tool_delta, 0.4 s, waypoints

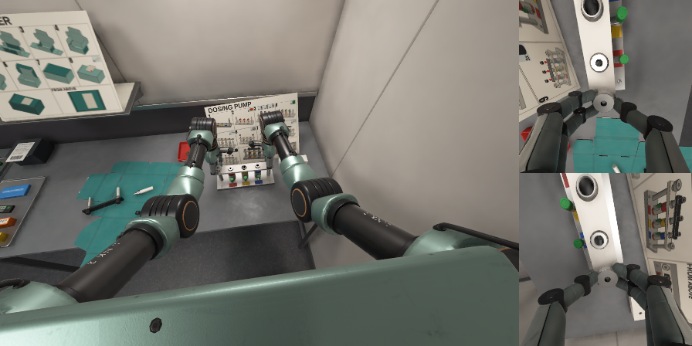R 43 689 495, 1 100 0, 4 0 100, 20, tips 0 -18 145, 12 18 146, -12 20 146. L -181 690 467, 0 100 0, -3 0 -100, 19, tips 0 18 145, 12 -21 146, -12 -16 146. Base. Head -7 57. Camera 806, 0 84 54, 100 0 0

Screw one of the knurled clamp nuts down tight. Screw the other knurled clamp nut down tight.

R497499499500501499485t500527486i500478491m500477491 L502500499500500500485t500473486i500524491m500520491 B500500500
